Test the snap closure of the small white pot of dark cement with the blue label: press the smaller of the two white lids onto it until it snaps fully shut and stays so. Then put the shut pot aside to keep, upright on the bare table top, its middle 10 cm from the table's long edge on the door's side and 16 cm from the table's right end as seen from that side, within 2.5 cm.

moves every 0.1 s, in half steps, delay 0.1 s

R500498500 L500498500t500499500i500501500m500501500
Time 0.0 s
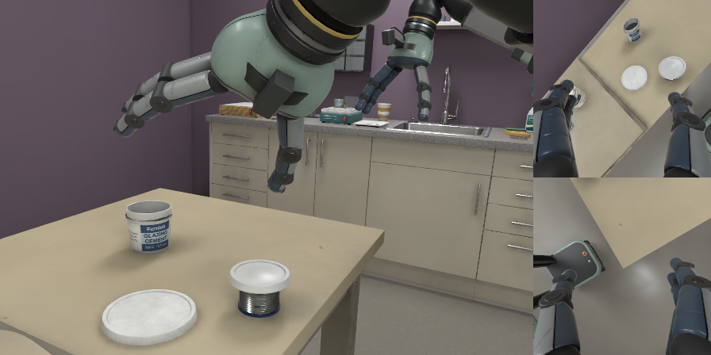C513 R563516471470594481444499583126t500425646i512574647m488574647e597470465 L489516350451565558587543524126t500575645i512426647m488426647e543485316

L503504508501500498500t500495500i500505500m500505500
L507510517502502496500i500505500m500505500
L510524537504504493500t500495500i500505500m500505500
L513536554505506489500t500496500i500504500m500504500
L515550573507508486500t500496500i500504500m500504500
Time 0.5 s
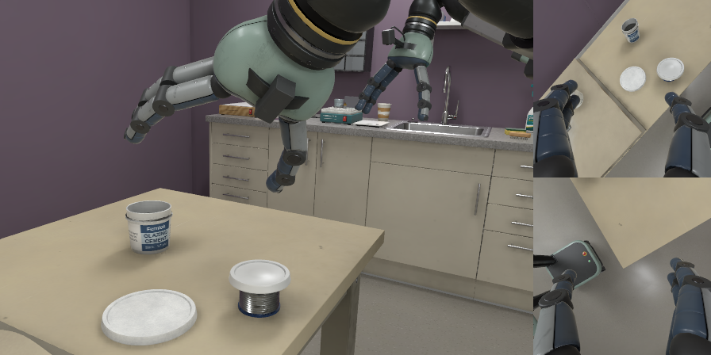C513 R563516470470594481444499583126t500425646i512574647m488574647e597469465 L490518352453566559588542524121t500570646i512432647m488432647e543486318

L517562585511508483500i500503500m500503500
L522574594512510481500t500499500
L526584594513510480500t500493502i500506501m500506501
L534592591514512478500t500498500i500502500m500502500
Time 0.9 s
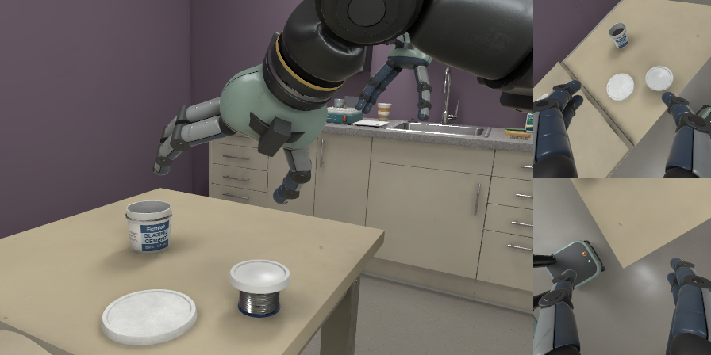C513 R563516470470594481444499583126t500425646i512574647m488574647e597469465 L492527364460566564592533522113t500566646i512436647m488436647e541493325

L538600584514512476500t500494501i500506501m500506501
L539600574514512476500t500503499i500497499m500497499
L534596560513512475500
L527580545511510479500
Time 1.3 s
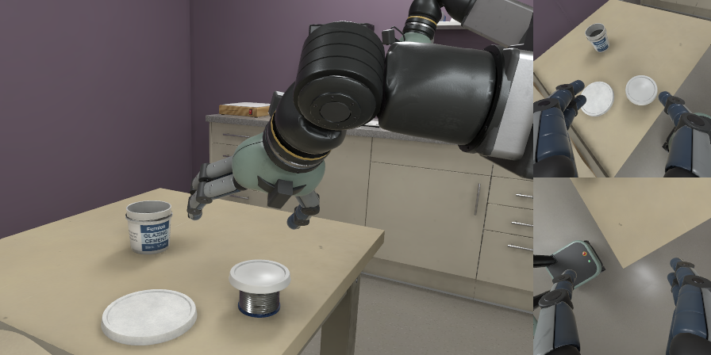C513 R563516471470594481444499583126t500425646i512574647m488574647e597469465 L499544379474565571597519518107t500563646i512439647m488439647e539507333

L518562531508508484500
L509540518505506489500
L504522509
L503510504
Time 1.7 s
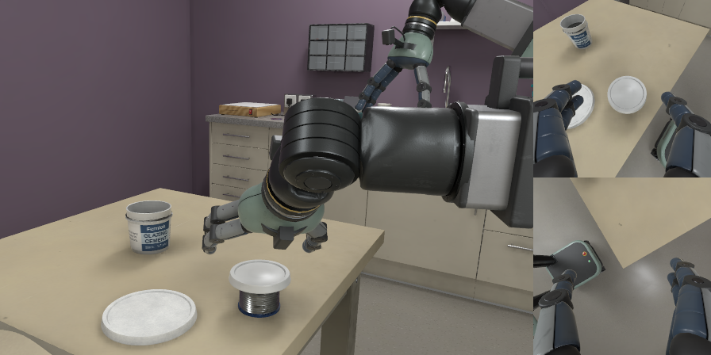C513 R563516471470594481444499583126t500425646i512574647m488574647e597469465 L501553384482564575598510515112t500565646i512436646m488436646e537514334

L501504503
hold
hold
hold
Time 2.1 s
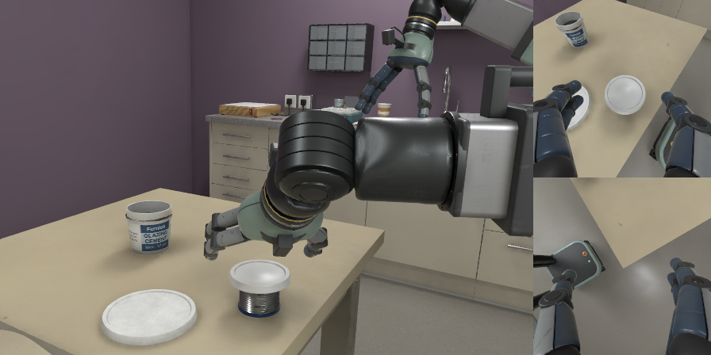C513 R563516471470594481444499583126t500425646i512574647m488574647e597469465 L502554385484563576599509514112t500565646i512436646m488436646e537515335

L500506509t500494500i500505500m500505500
L499514520
L497526532t500499500i500501500m500501500
L495536540500502500500t500495501i500504501m500504501
L495540536t500499500i500502500m500502500
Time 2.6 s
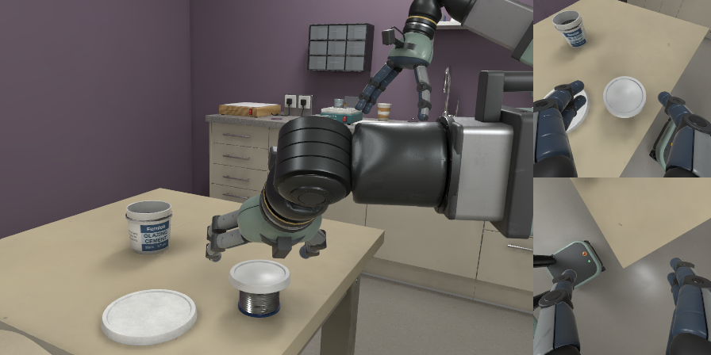C513 R563516471470594481444499583126t500425646i512574647m488574647e597469465 L502556387484563576599509514104t500560646i512440646m488440646e536516337

L497542528t500497501i500505501m500505501
L499540515t500501499i500501500m500501500
L501534507t500496500i500504500m500504500
L501524503t500502499i500499499m500499499
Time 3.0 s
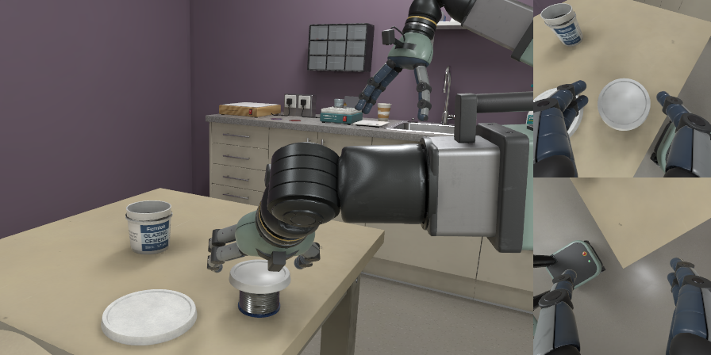C513 R563516471470594481444499583126t500425646i512574647m488574647e597469465 L501563392485563576599509513098t500559646i512443647m488443647e535521340

Lt500501500
Li500497500m500497500
hold
hold
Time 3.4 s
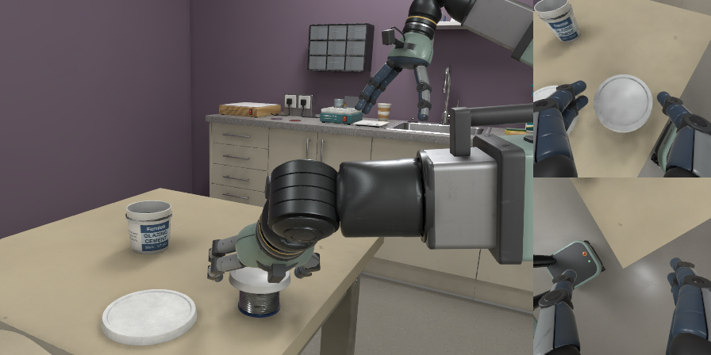C513 R563516471470594481444499583126t500425646i512574647m488574647e597469465 L501566392484563576599509513100t500559646i512442646m488442646e535524341

hold
Lt500493500i500506500m500506500
Lt500487500i500512500m500512500
Li500512500m500512500
Li500512500m500512500
Lt500508500i500512500m500499500
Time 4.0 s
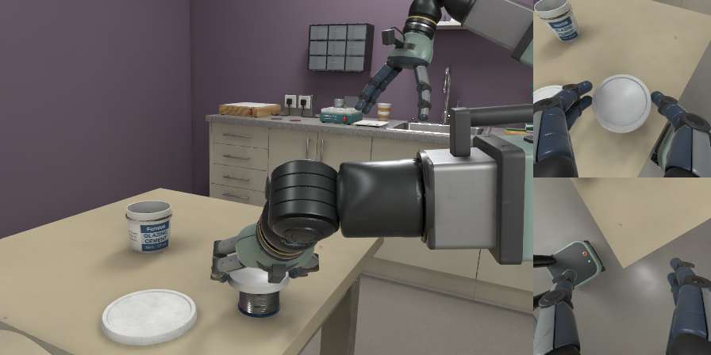C513 R563516471470594481444499583126t500425646i512574647m488574647e597469465 L501566392484563576599509513081t500549646i512453647m488450647e535524341

Li500512500m500499500
Lt500502500i500499500m500501500
Lt500492500i500501500m500507500
Lt500486500i500504500m500510500
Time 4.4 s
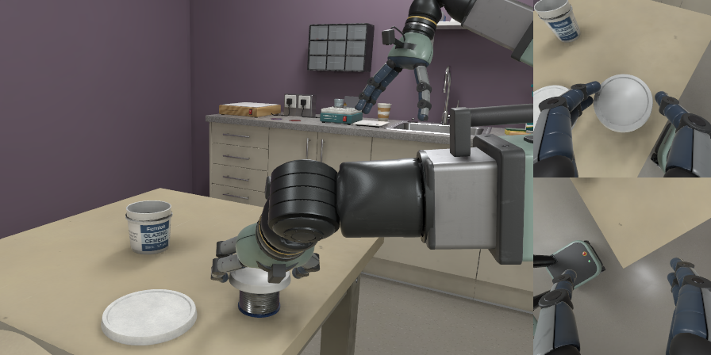C513 R563516471470594481444499583126t500425646i512574647m488574647e597469465 L501566392484563576599509513082t500555646i512461647m488451647e535524341

Lt500493499i500505500m500502500
Lt500499499i500505500m500499500
Lt500497500i500501500m500503500
Lt500493500i500503499m500508500
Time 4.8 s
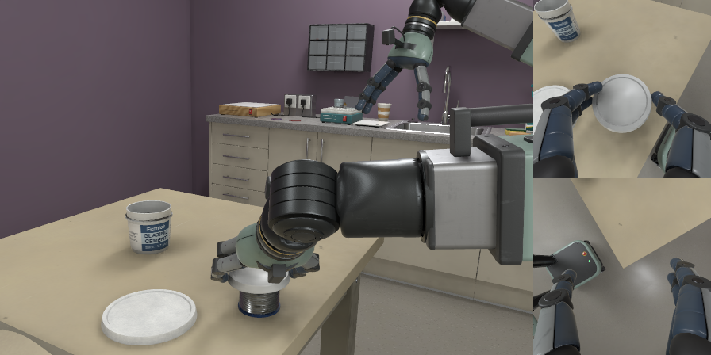C513 R563516471470594481444499583126t500425646i512574647m488574647e597469465 L501566392484563576599509513074t500550646i512466647m488450646e535524341

Lt500489500i500505499m500511500
Lt500489500i500505499m500511500
Lt500489500i500505500m500513500
Li500504500m500514500
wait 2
L499486502
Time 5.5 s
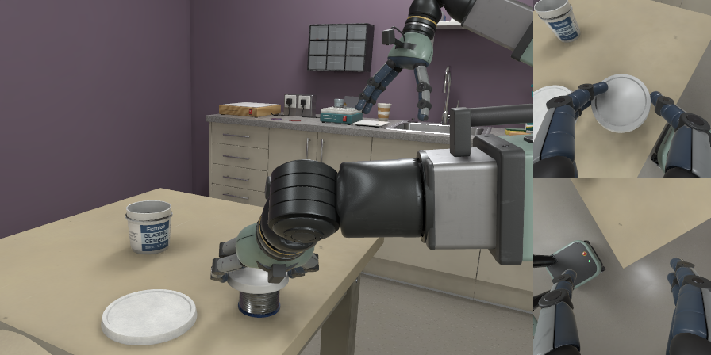C513 R563516471470594481444499583126t500425646i512574647m488574647e597469465 L501566392484563576599509513069t500548646i512473646m488450646e535524341

L496470503500496500500
L491446509500486500500
L486432515500476500500
L476428526500464500500
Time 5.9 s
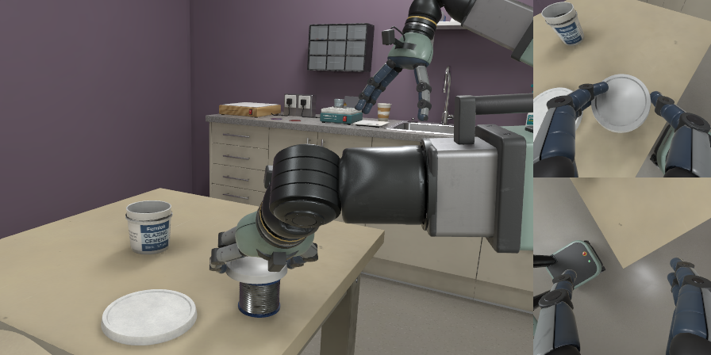C513 R563516471470594481444499583126t500425646i512574647m488574647e597469465 L500561393482564575598509516069t500548646i512473646m488450646e535521341

L464434536502458501500
L447448552502454501500
L430460563502452501500
L417474575502452501500
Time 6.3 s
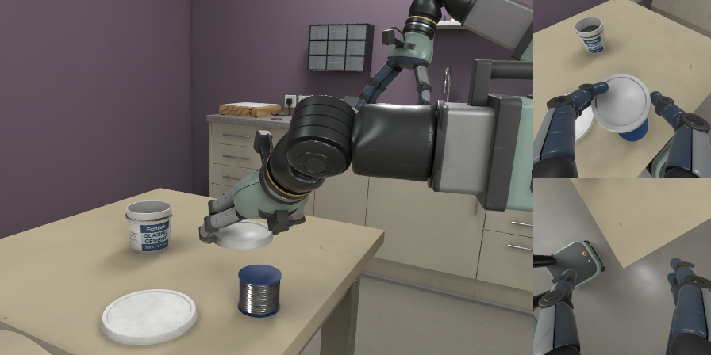C513 R563516471470594481444499583126t500425646i512574647m488574647e597469465 L494552398466564569593509537069t500548646i512473646m488450646e539513347

L412484581500452500500
L411492583500452500500
L411494583500452500500
L418496577501456503500
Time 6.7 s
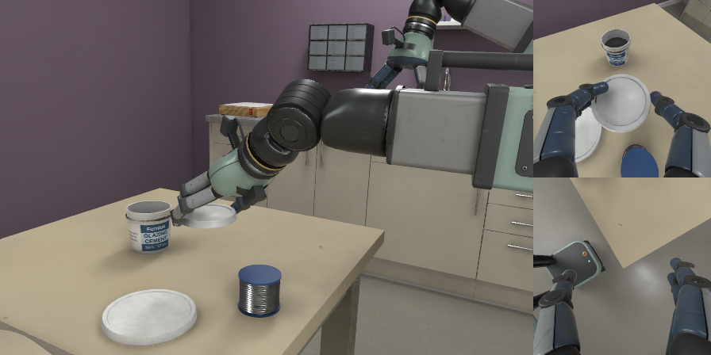C513 R563516471470594481444499583126t500425646i512574647m488574647e597469465 L480550410450564558580508559069t500548646i512473646m488450646e534511361

L426496570501460503500
L443498554501468503500
L458498539502476501500
L475498523
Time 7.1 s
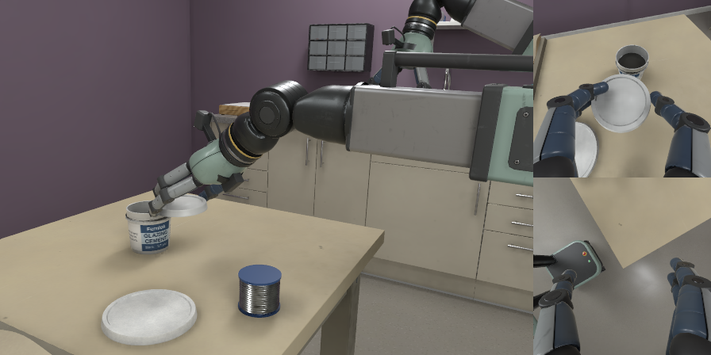C513 R563516471470594481444499583126t500425646i512574647m488574647e597469465 L469549420439564547567509574069t500548646i512473646m488450646e528511377

L487498512500492500500
hold
L497498501
hold
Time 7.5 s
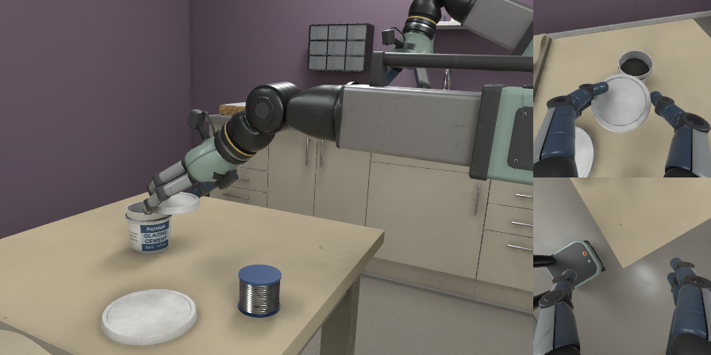C513 R563516471470594481444499583126t500425646i512574647m488574647e597469465 L466549422437564544563509577069t500548646i512473646m488450646e526511381

hold
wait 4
L490498511498500499500
L480500526496500495500
L465502547491500491500
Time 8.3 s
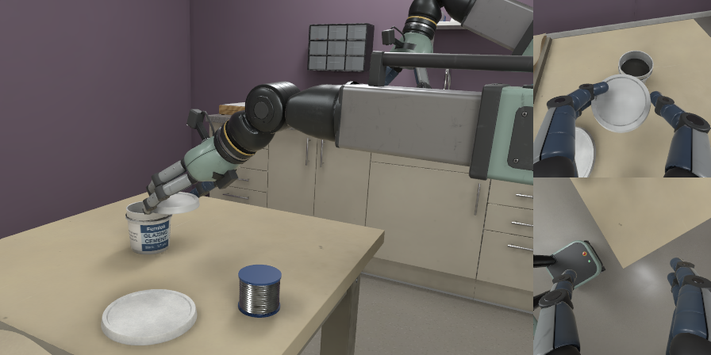C513 R563516471470594481444499583126t500425646i512574647m488574647e597469465 L466549422437564544563509577069t500548646i512473646m488450646e526511382

L450506567489500486500
L440508582486500484500
L435510588485500481500
L440512584484500483500
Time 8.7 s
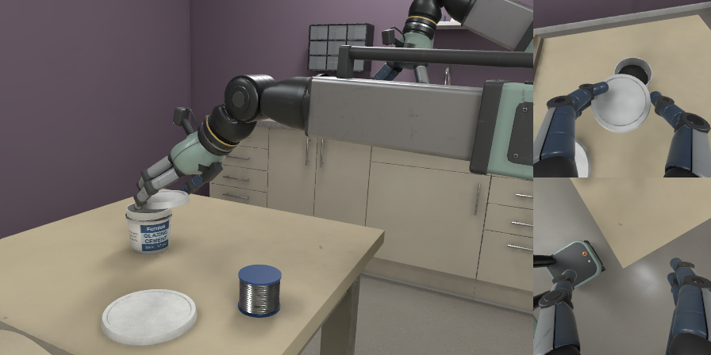C513 R563516471470594481444499583126t500425646i512574647m488574647e597469465 L459550431441570541563509577069t500548646i512473646m488450646e516509392

L448514572488500485500
L462518553490500488500
L477520533
L490520515
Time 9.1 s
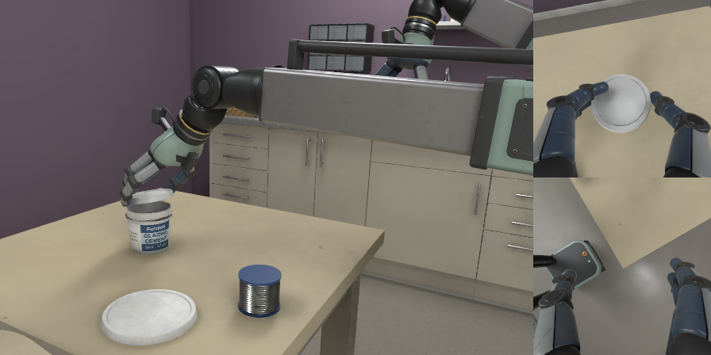C513 R563516471470594481444499583126t500425646i512574647m488574647e597469465 L450553443448578535564509576069t500548646i512473646m488450646e502507407

L498518504
L504512497
L508506493
L511502492
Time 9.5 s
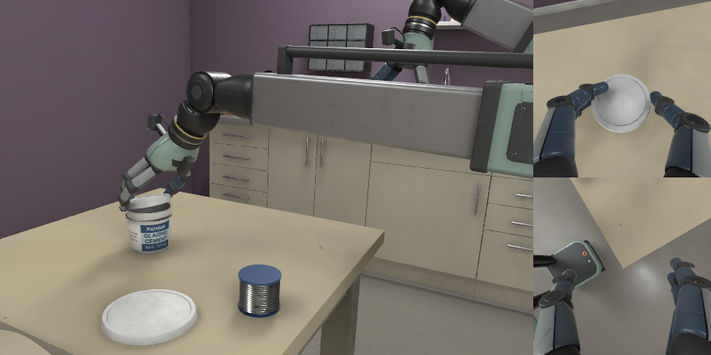C513 R563516471470594481444499583126t500425646i512574647m488574647e597469465 L450556444448578534564509576069t500548646i512473646m488450646e502509408

L512500490
L511500492501500503500
L509502491503500504500
L508504493505500507500
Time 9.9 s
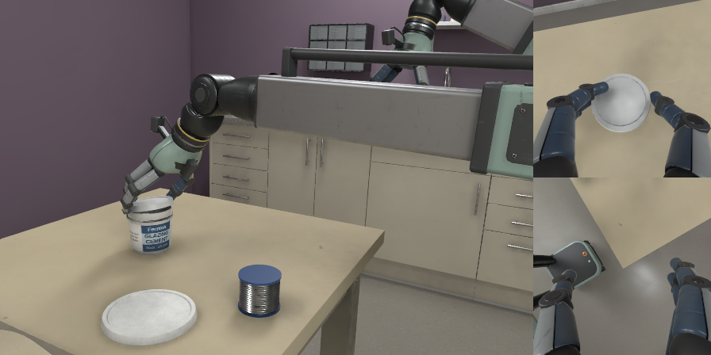C513 R563516471470594481444499583126t500425646i512574647m488574647e597469465 L451557443448578534564509576069t500548646i512473646m488450646e503509407

L508506493509500513500
L507508495512500517500
L507508495514500521500
L505508496514500521500
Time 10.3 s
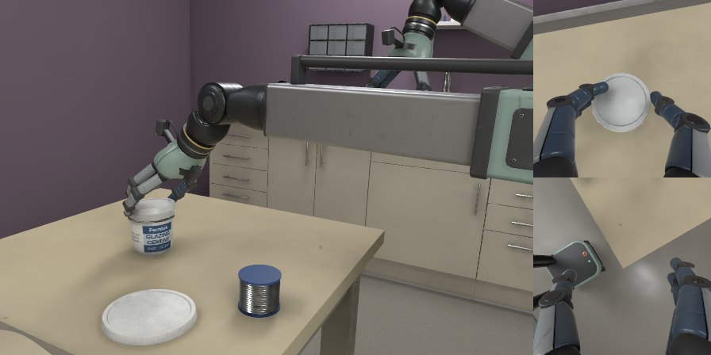C513 R563516471470594481444499583126t500425646i512574647m488574647e597469465 L452558442444574537564510576069t500548646i512473646m488450646e507512404

L505508496513500518500
L502504496509500513500
hold
L501502498
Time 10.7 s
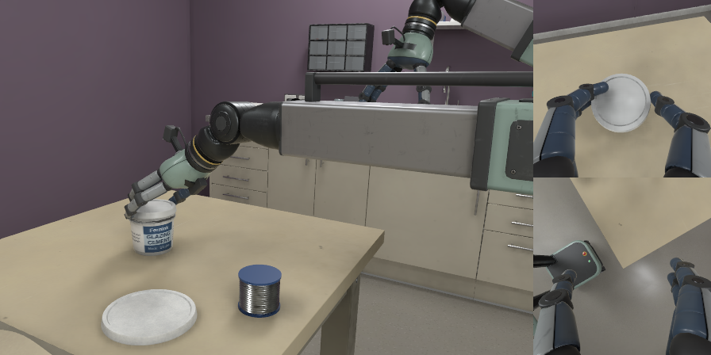C513 R563516471470594481444499583126t500425646i512574647m488574647e597469465 L453559442437565542563511577069t500548646i512473646m488450646e511518401

hold
hold
L500504500
L500508500
L500512500
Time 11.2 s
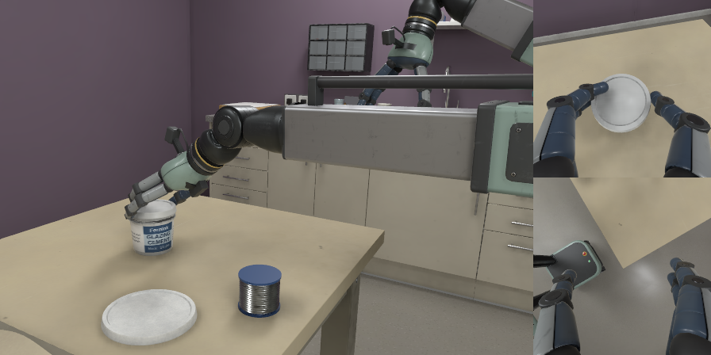C513 R563516471470594481444499583126t500425646i512574647m488574647e597469465 L453559442436564543562511577069t500548646i512473646m488450646e512519401

L501516498
L500516500
L500518500
hold
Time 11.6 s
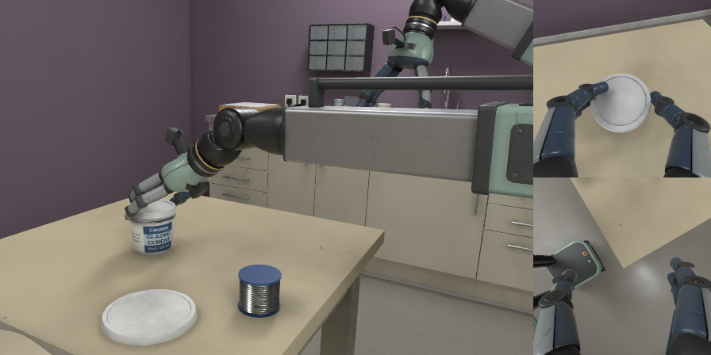C513 R564516471470594481444499583126t500425646i512574647m488574647e597469465 L453559442435563543562511577069t500547646i512473646m488450646e512520401

hold
L501510498
L501502498499500497500
L501496498
L501490498
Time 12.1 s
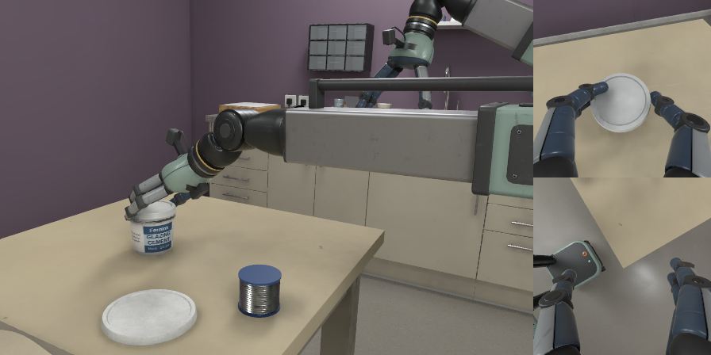C513 R564516471470594481444499583126t500425646i512574647m488574647e597470465 L453559442435563543562512577069t500547646i512473646m488449646e512520401

L501484498
L501480498
L498476499
L498476499
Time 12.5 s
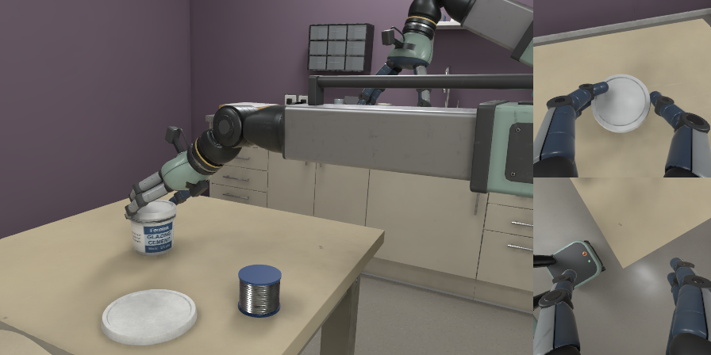C513 R563516471470594481444499583126t500425646i512574647m488574647e597469465 L453558442436564543563511577069t500547646i512473646m488450646e512518401

L500482500
L501486498
hold
L501490498
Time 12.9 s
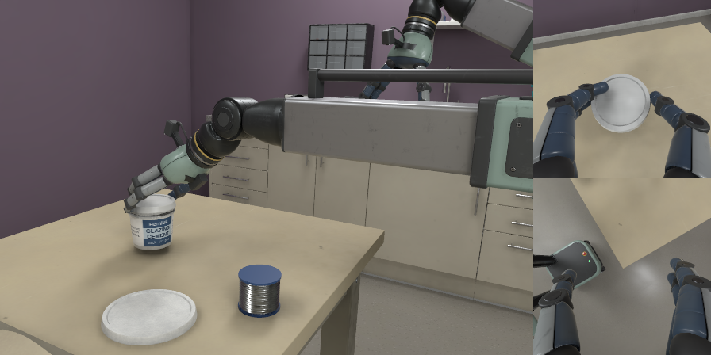C513 R563516471470594481444499583126t500425646i512574647m488574647e597469465 L453556442436564543563511577069t500547646i512473646m488450646e512516401

hold
hold
hold
hold
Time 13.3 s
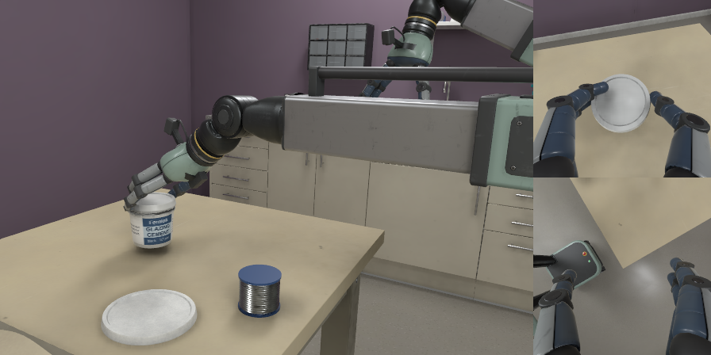C513 R563516471470594481444499583126t500425646i512574647m488574647e597469465 L453555442436564543563511577069t500547646i512473646m488450646e512515401

L517496502500502500500
L535492502500504500500
L560490506500508500500
L580486507500510500500
L597488509500512500500
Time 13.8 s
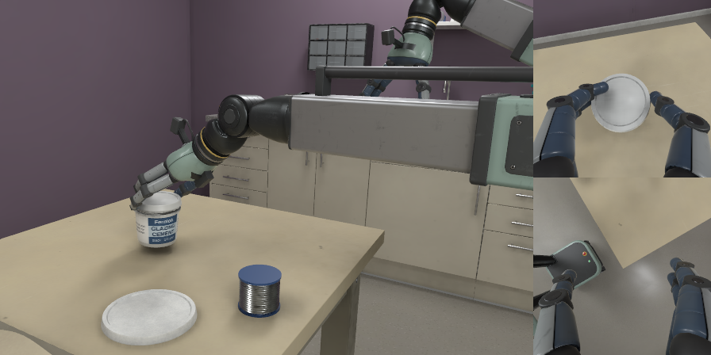C513 R563516471470594481444499583126t500425646i512574647m488574647e597469465 L456555442437564544564511576069t500547646i512473646m488450646e515515400

L603488510500514500500
L605492509500514500500
L607494510500514500500
L607496510500514500500
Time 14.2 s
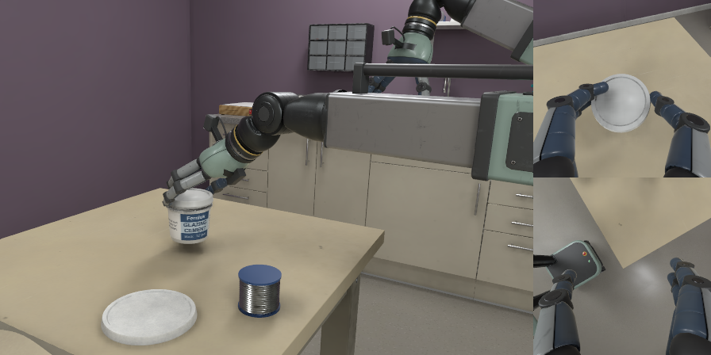C513 R563516471470594481444499583126t500425646i512574647m488574647e597469465 L471553444440564548569511572069t500547646i512473646m488450646e527514399

L607496510500514500500
L606496511500514500500
L606498511501514498500
L607498510501514498500
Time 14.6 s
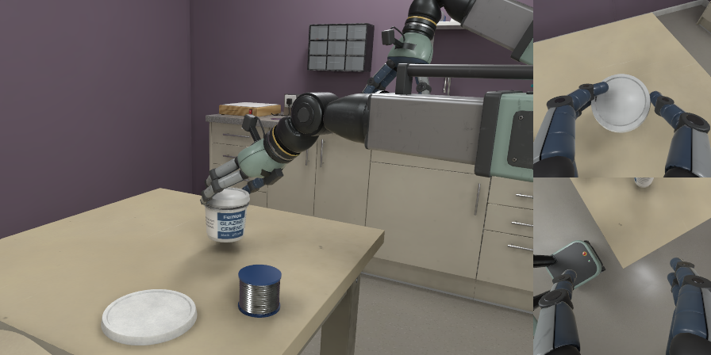C513 R563516471470594481444499583126t500425646i512574647m488574647e597469465 L488553446443564552574511567069t500547646i512473646m488450646e541514397

L607498510501514498500
L607496510500514500500
L607496510500514500500
L605496509500514500500
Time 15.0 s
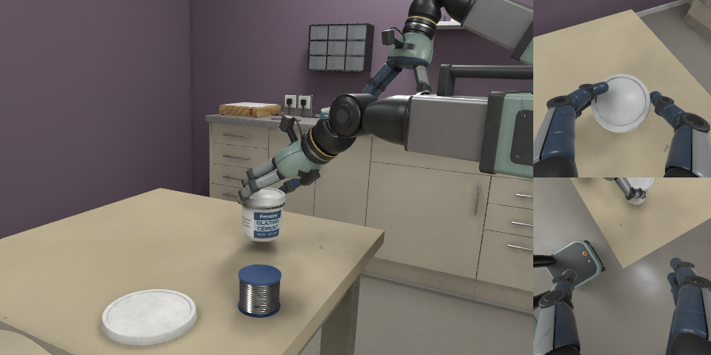C513 R563516471470594481444499583126t500425646i512574647m488574647e597469465 L506553448448564557579511560069t500547646i512473646m488450646e556514395

L603498510500514500500
L589506510500512500500
L571514507500510500500
L545522505
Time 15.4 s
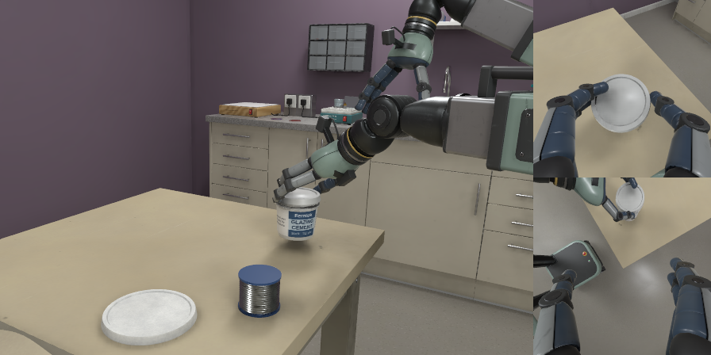C513 R563516471470594481444499583126t500425646i512574647m488574647e597469465 L520553450451564560583511555069t500547646i512473646m488450646e565514393

L524526501
L509526500
L503520499
L501512498
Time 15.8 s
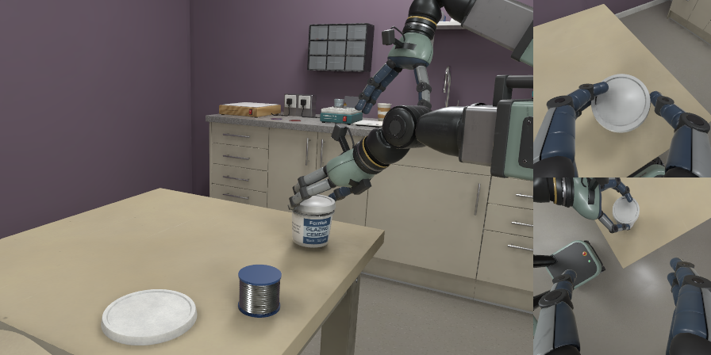C513 R563516471470594481444499583126t500425646i512574647m488574647e597469465 L526557451453564561584511553069t500547646i512473646m488450646e569517393

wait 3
L498500499t500495500m500507500
Lt500499500m500500501
Lt500502500i500498500m500498500
Lt500504500i500495500m500496500
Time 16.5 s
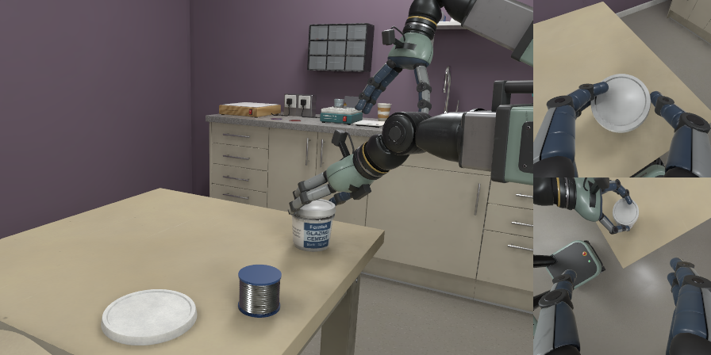C513 R563516471470594481444499583126t500425646i512574647m488574647e597469465 L526559451453564561584511553070t500548646i512473646m488449647e569518393

Lt500511500i500483501m500490500
Lt500515500i500471501m500487500
Lt500508500m500493500
Lt500501500m500502500
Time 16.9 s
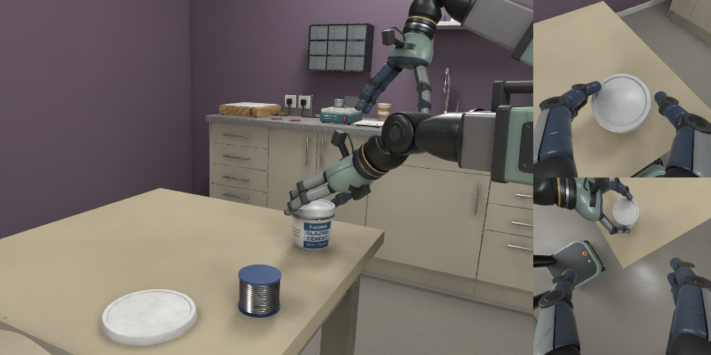C513 R563516471470594481444499583126t500425646i512574647m488574647e597469465 L526559451453564561584511553092t500558646i512458647m488439647e569519393

Li500494499m500505500
hold
L501492498
L502480496i500499500
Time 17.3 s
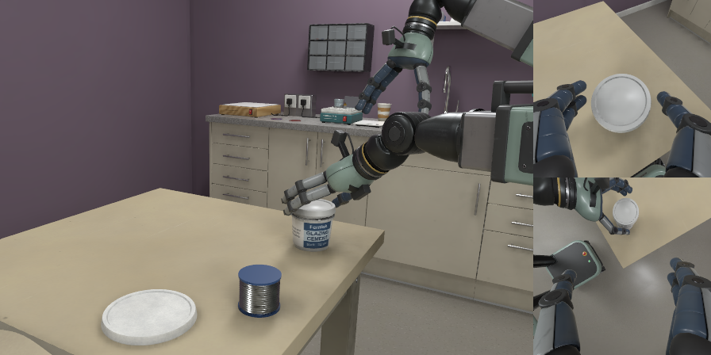C513 R563516471470594481444499583126t500425646i512574647m488574647e597469465 L526559451453564561584511553100t500559646i512443647m488441647e569519393

L505460494
L507440490
L512420486
L514402480
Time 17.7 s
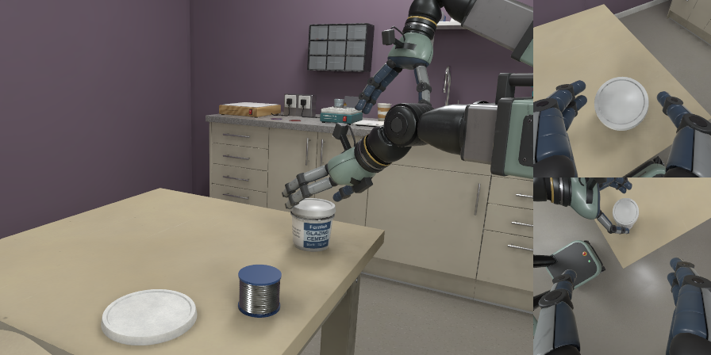C513 R563516471470594481444499583126t500425646i512574647m488574647e597469465 L526555450453564561584511553100t500559646i512442647m488441647e570515392

L517394480
L518394478
L514410480
L511430483
